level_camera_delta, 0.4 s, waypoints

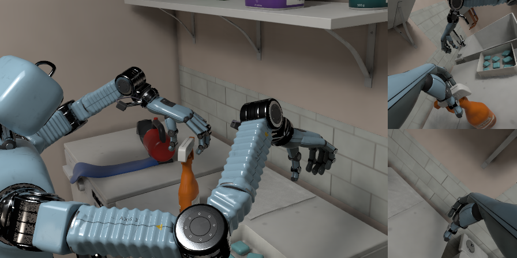R 239 485 993, 0 100 0, 79 0 61, 46, tips 16 58 128, 25 120 127, 6 120 127, -11 121 122, -27 124 106. L -52 484 1184, 0 100 0, -94 0 34, 67, tips 16 -47 128, 25 -131 128, 7 -131 127, -11 -132 122, -28 -134 106. Camera 695, -2 34 94, 100 6 0

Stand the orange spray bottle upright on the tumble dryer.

R500500500500500500501t500500499i500500501m500500501r500500500l500500500 L500500500500500500486t500492500i500508500m500508500r500508500l500508500
